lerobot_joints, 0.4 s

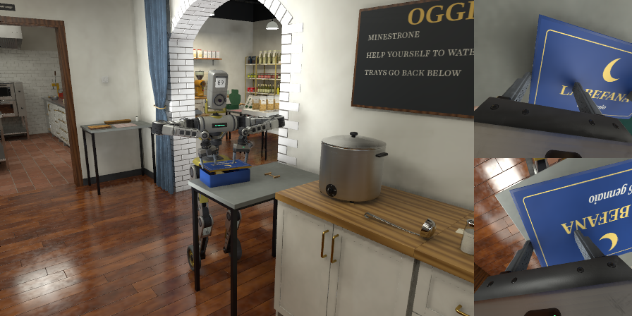R joints 102 58 -107 133 -88 73 73, 316 -166 127, 0 14 -99, -2 99 14, 81. L joints 97 35 -102 128 90 -72 94, 311 63 122, 0 -14 -99, 2 -99 14, 82. Torso joints 446. Base. Camera 2332 -956 743, -87 43 -25, 44 90 0
{"right_j1.pos": 102.2, "right_j2.pos": 58.0, "right_j3.pos": -107.3, "right_j4.pos": 133.5, "right_j5.pos": -87.9, "right_j6.pos": 72.7, "right_j7.pos": 73.1, "right_grip.pos": 74, "left_j1.pos": 97.5, "left_j2.pos": 34.8, "left_j3.pos": -102.2, "left_j4.pos": 128.1, "left_j5.pos": 89.6, "left_j6.pos": -72.1, "left_j7.pos": 93.9, "left_grip.pos": 74, "t1.pos": 445.7, "forward.pos": 0.0, "left.pos": 0.0, "turn_left.pos": 0.0}

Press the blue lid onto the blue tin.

{"right_j1.pos": 101.3, "right_j2.pos": 57.7, "right_j3.pos": -107.4, "right_j4.pos": 133.5, "right_j5.pos": -88.4, "right_j6.pos": 71.5, "right_j7.pos": 73.3, "right_grip.pos": 72, "left_j1.pos": 97.4, "left_j2.pos": 34.8, "left_j3.pos": -102.0, "left_j4.pos": 128.2, "left_j5.pos": 89.4, "left_j6.pos": -71.5, "left_j7.pos": 93.9, "left_grip.pos": 73, "t1.pos": 445.7, "forward.pos": 0.1, "left.pos": 0.1, "turn_left.pos": 0.0}
